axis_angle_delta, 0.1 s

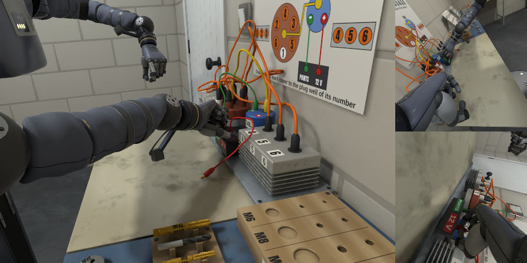R 577 -131 61, 87 -10 -48, 11 99 0, 2, tips 17 35 106, 18 57 109, 7 46 62, -10 44 55, -22 42 51. L 394 242 142, -16 -6 -98, -34 94 0, 11, tips 17 -29 106, 18 -65 107, 7 -44 74, -10 -40 66, -22 -39 59. Base. Camera 372 -721 321, 18 91 -37, 98 -21 -6

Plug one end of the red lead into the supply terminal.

right position: -1.0 0.0 0.9; rotation: -0.35 -0.94 0.05 0.2; gripper: 0.7; thumb: 0.0 -0.4 0.0; index: 0.0 0.3 0.0; middle: 0.0 0.0 0.0; ring: 0.0 0.0 0.0; little: 0.1 0.0 0.0
left position: 0.0 0.0 0.0; gripper: 1.1; thumb: 0.0 0.0 0.0; index: 0.0 0.0 0.0; middle: 0.0 0.0 -0.1; little: 0.0 0.0 0.0
base: 0.0 0.0 0.0
